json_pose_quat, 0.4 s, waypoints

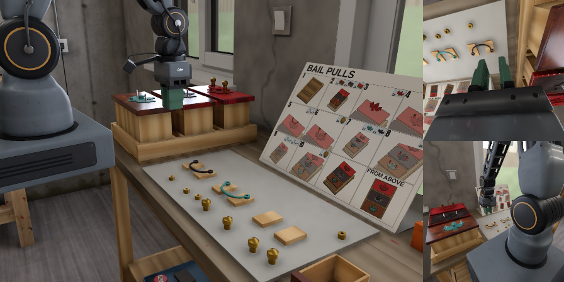R 364 -34 181, 0 0 -100, 12 99 0, 22. Base. Camera -81 -795 376, 56 76 -32, 80 -60 0
{"arm": {"position": [0.364, -0.034, 0.181], "rotation": [0.002, 0.059, 0.998, 0.001], "gripper": 0.022}, "base": [0.000, 0.000, 0.000]}

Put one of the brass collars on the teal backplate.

{"arm": {"position": [0.320, -0.094, 0.053], "rotation": [0.001, 0.059, 0.998, 0.000]}}
